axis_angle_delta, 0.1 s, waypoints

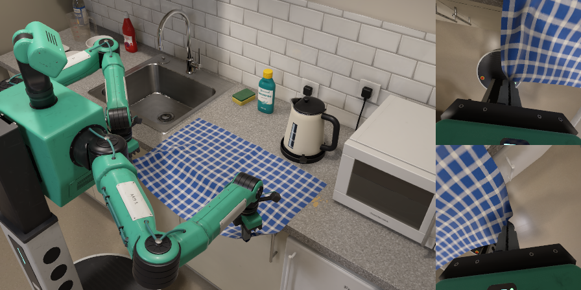R 272 -599 55, 0 -1 -100, -42 -91 1, 3. L 266 -58 53, 0 0 -100, 0 -100 0, 2. Camera -448 -1101 1139, 59 50 -64, 64 -77 -1

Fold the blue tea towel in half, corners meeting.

right position: 0.4 0.3 1.0; gripper: 0.4
left position: 0.4 0.3 1.0; gripper: 0.3
